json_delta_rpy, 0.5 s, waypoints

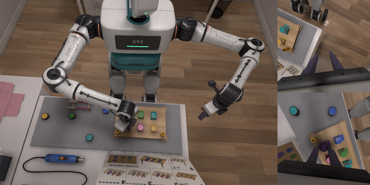R 458 -48 66, 0 0 -100, -82 57 0, 36. L 418 350 130, 0 0 -100, -50 87 0, 49. Base. Camera 706 -35 989, -43 5 -90, 2 100 5

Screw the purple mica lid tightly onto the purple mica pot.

{"right": {"position": {"x": 0.3, "y": 0.1, "z": -10.6}, "rotation": {"roll": 0.0, "pitch": -0.1, "yaw": 0.0}, "grip": 0.22}, "left": {"position": {"x": -0.2, "y": 0.0, "z": 0.0}}, "base": {"forward": -0.2, "left": 0.0, "turn_left": 0.0}}
